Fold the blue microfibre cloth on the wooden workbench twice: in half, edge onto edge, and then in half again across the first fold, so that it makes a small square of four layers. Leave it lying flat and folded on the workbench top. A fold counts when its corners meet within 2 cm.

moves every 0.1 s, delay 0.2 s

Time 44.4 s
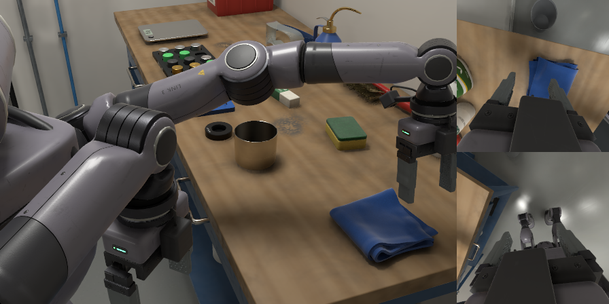C532 R477618352500600500456499410094e441578292 L579627411506598484405500468070e507584441

L488518507508500503500
L485525508509500503500e498502518
L486526508509500503500
L491522505
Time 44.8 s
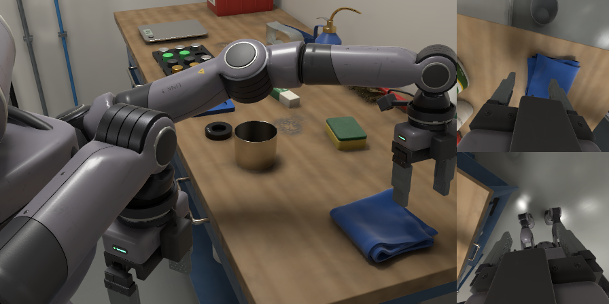C532 R477618352500600500456500410094e441578292 L575632413503600491405500468069e506584445

L497516502502500501500
L499513500
L500512500
L500508500
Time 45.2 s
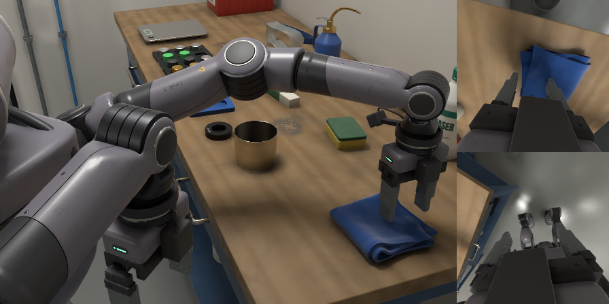C532 R477618352500600500456500410094e441578292 L572640415501600498405500468060e506586448

L500505500500500500485
L497503499
L494502498500500500490
L493500497500500500490
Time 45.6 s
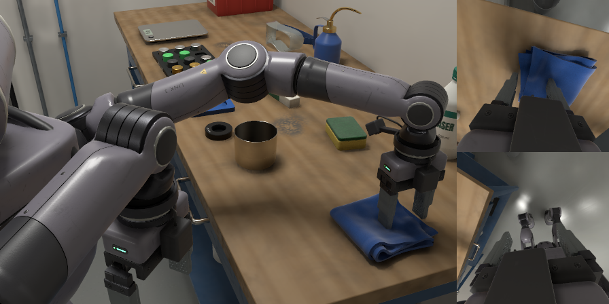C532 R477618352500600500456500410094e441578292 L572643415501600498405500468060e506587448

L493500497500500500490
L493500497500500500490
L493500498500500500490
L493500498
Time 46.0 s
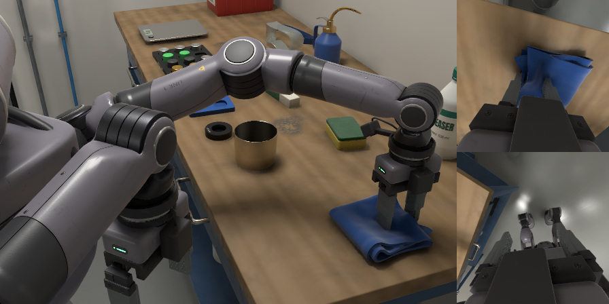C532 R477618352500600500456500410094e441578292 L569643414501600498405500468046e505585451

L494501497500500500490
L496500498500500500490
L498500499500500500490
L499500500500500500490
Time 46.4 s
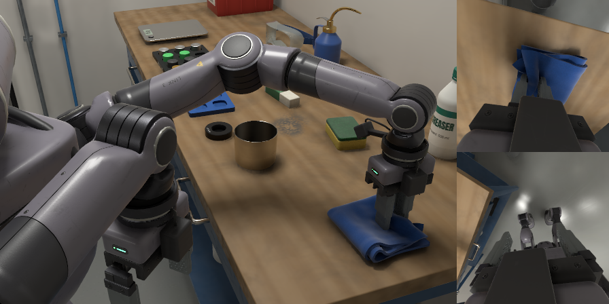C532 R477618352500600500456500410094e441578292 L566643413501600498405500468025e504584453

L499499500500500500492
L498495499500500501492
L497491499500500501495
L494485497501500500495
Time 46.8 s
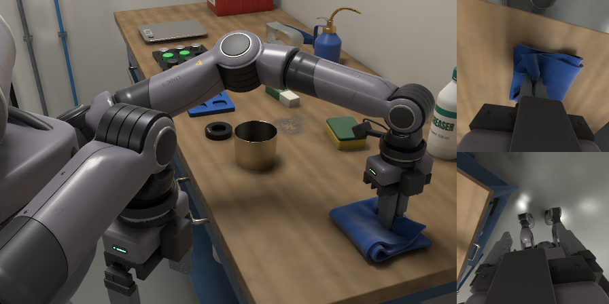C532 R477618352500600500456500410094e441578292 L566643413501600498405500468010e504584453

L491481496501500500500
L488479495
L486479494501500501500
L478480492
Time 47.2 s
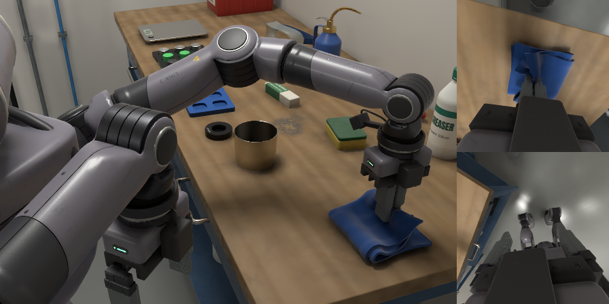C532 R477618352500600500456500410094e441578292 L563636412501600499405500467008e502580454

L471481489
L470484489
L475488490
L485494494
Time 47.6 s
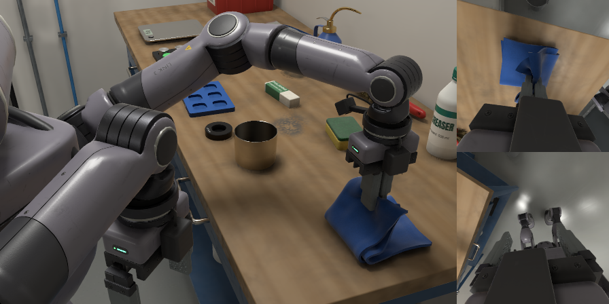C532 R477618352500600500456499410094e441578292 L553628408500600501405500467008e498575458

L494498498
L499500500499500500500
hold
hold
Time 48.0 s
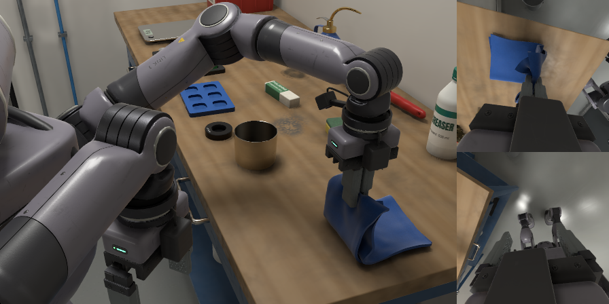C532 R477618352500600500456500410094e441578292 L547625406500600501405500467008e497574459

hold
hold
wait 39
L488505495
L474511489
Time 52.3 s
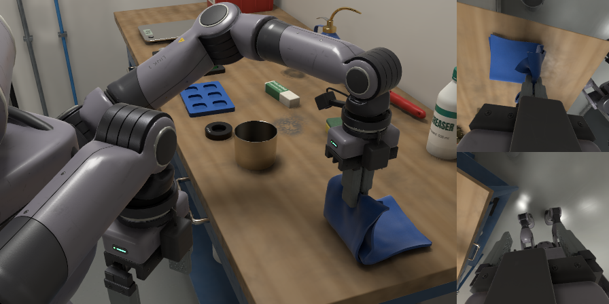C532 R477618352500600500456500410094e441578292 L547625406500600500405500467008e497574459

L464515486
L462518486
L468519488
L476518491
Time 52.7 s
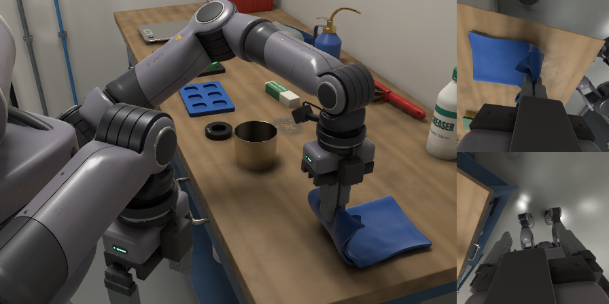C532 R477618352500600500456500410094e441578292 L532633401501600501405501467008e495573463

L482517493
L485516494
L488513496
L492509498500501500500
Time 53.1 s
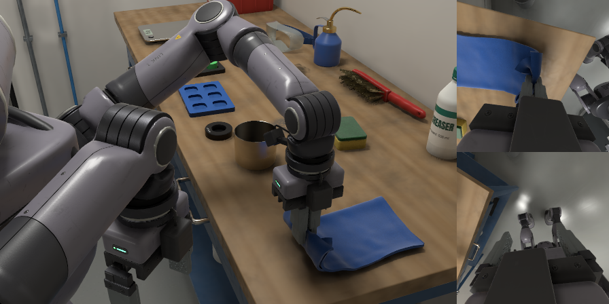C532 R477618352500600500456500410094e441578292 L525639399500600500406500467008e495574464

L496505499
hold
hold
hold
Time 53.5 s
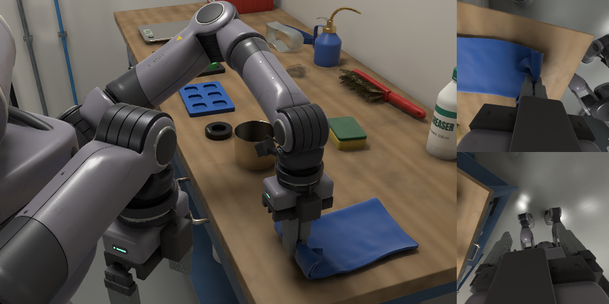C532 R477618352500600500456500410094e441578292 L523641398500600500405500468008e495574464

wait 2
L500499499500500500516
L499499499500500500540
L495499498
L492499497499500500540
L489500496499500500522
L488500496
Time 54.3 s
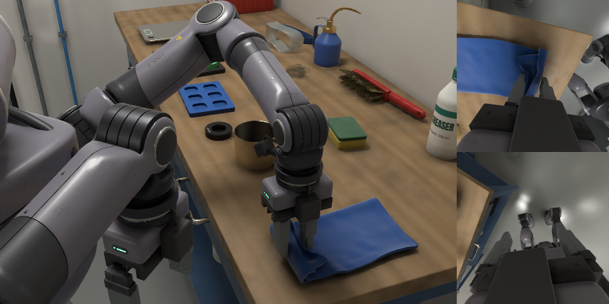C532 R477618352500600500456499410094e441578292 L522641398500600500405500468058e495574464

L487500495
L488499495
L488497495
L490492496
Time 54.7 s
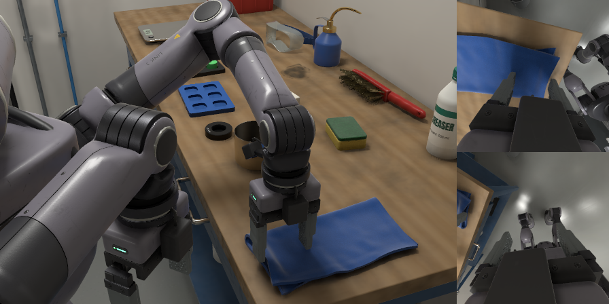C532 R477618352500600500456500410094e441578292 L517641396500600500405500468070e494573464

L494483498
L498476499
L500475500
L502478500500500500485
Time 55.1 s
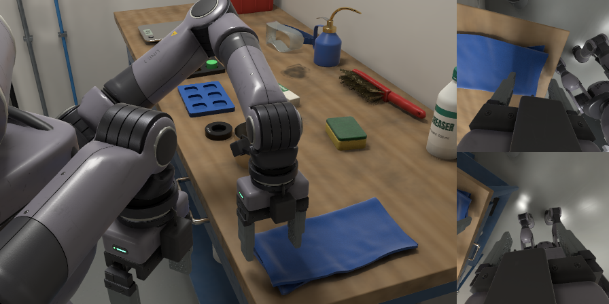C532 R477618352500600500456499410094e441578292 L513636395500600500405500468070e493570464

L509486501
L517494503
L531498506499500499500
L543499508499500497500e508509497
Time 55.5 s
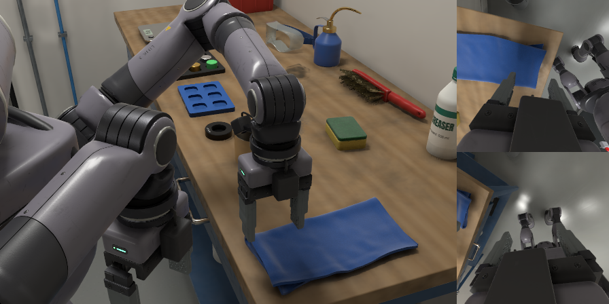C532 R477618352500600500456500410094e441578292 L515628395501600500405500468056e492569464

L554499510499500497500
L560499510498500496500
L563499511498500496500
L562499511498500496500
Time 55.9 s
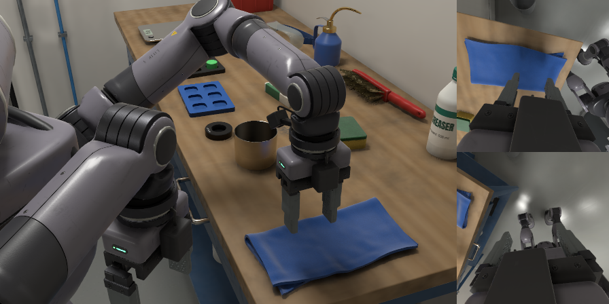C532 R477618352500600500456500410094e441578292 L538627398504600497405503468055e496572461

L558499510499501496500
L550499509499501496500
L537499506499500497500
L525500504
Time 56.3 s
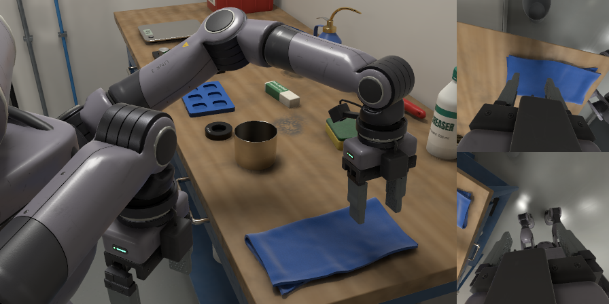C532 R477618352500600499456499410094e441578292 L560627401508600494405505469055e501576451

L512500501
L504500500
L500500500500500499500
L500500500
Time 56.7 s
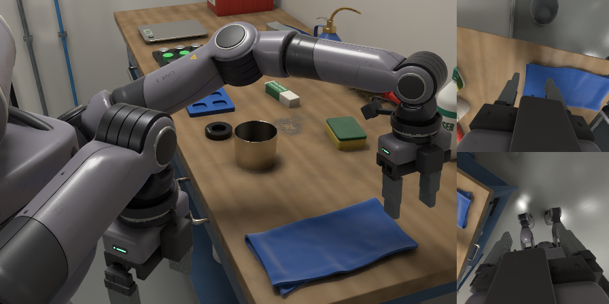C532 R477618352500600499456499410094e441578292 L569627402509599493405506468055e503578446

hold
L500501500
L498505505501499501500
L496511511502498503500
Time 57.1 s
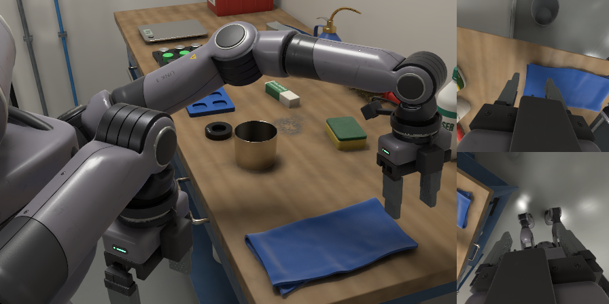C532 R477618352500600500456500410094e441578292 L569627402510599493405507468055e503578447

L494519517503498505500
L492526521503497506500
L493527519503497506500
L495524515503498504500
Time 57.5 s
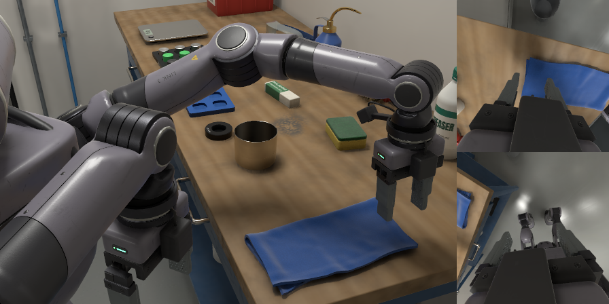C532 R477618352500600500456500410094e441578292 L567635409504600497406503465055e504580450

L497521507
L499518503
L500514500
L500510500
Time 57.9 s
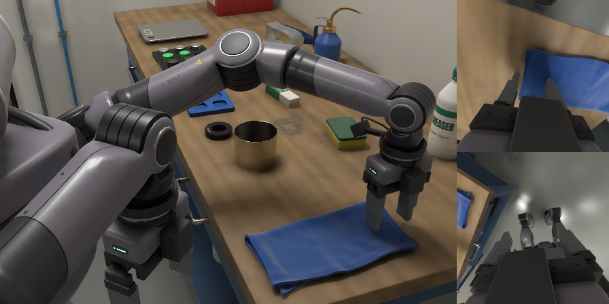C532 R477618352500600500456500410094e441578292 L565644413501600500407500464055e504584452

L500505500
hold
hold
L498503499500500501487
L497504499500500500473
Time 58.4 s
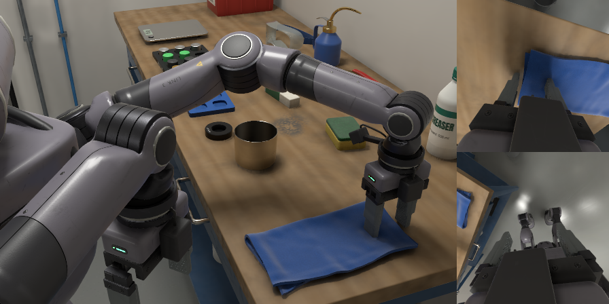C532 R477618352500600500456500410094e441578292 L565645413500600500407500464055e505584453

L496504498
L496503499501500500460
L498503500
L497503500500500500493
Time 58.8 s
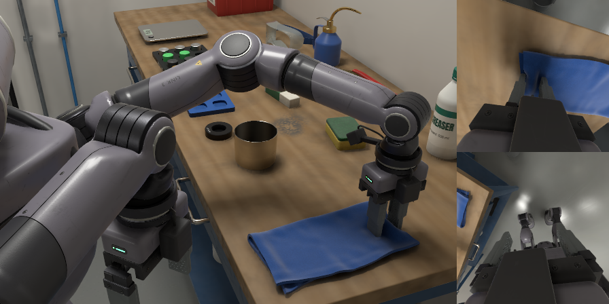C532 R477618352500600500456500410094e441578292 L564646412500600500407500464015e504584453

L496503499500500500493
L496504499
L497503499
L497503499
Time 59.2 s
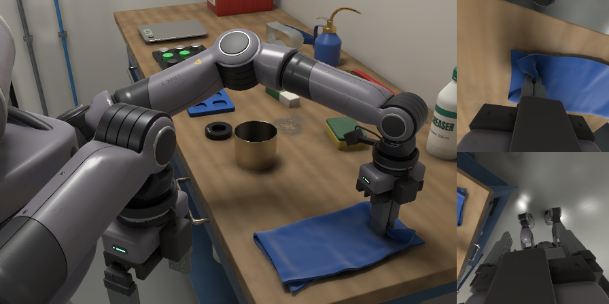C532 R477618352500600500456500410094e441578292 L563646412500600500407500463006e504583454

hold
L498501499
L497496499
L495490498
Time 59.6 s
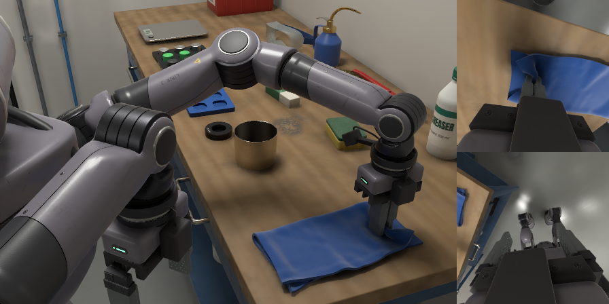C532 R477618352500600500456500410094e441578292 L562645411500600500407500464006e504583454

L491481496
L488474494
L485471493
L483472492
